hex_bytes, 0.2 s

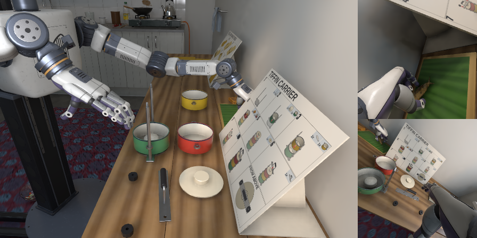R -188 270 484, 0 100 0, 99 0 -12, 96, tips 15 -35 108, 21 127 109, 4 129 110, -13 129 106, -31 124 85. L 299 451 889, 19 97 15, -71 4 70, 22, tips 14 -20 125, 15 -70 125, 7 -44 74, -10 -40 66, -21 -39 59. Base. Camera 473, 0 47 88, 100 -1 0

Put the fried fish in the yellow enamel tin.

800800800800800800000800800800800800800800800800800800800800800800800800800800800800F6F8057DF801801827800800800800800800800800800800800800800
